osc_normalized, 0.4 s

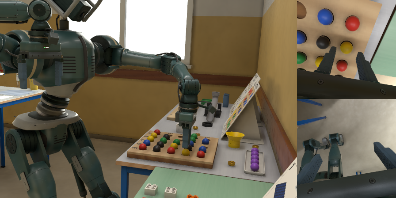R 289 -300 302, 0 0 -100, 0 -100 0, 110. L 550 137 73, -1 0 -100, 34 -94 0, 43. Base. Camera 1101 -888 431, -57 80 -17, 81 59 4

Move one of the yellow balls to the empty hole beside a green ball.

[0.000, 0.000, 0.000, 0.000, 0.000, 0.000, -1.00, -0.003, -0.001, -0.041, 0.000, 0.000, 0.000, 0.21, 0.000, 0.000, 0.000]
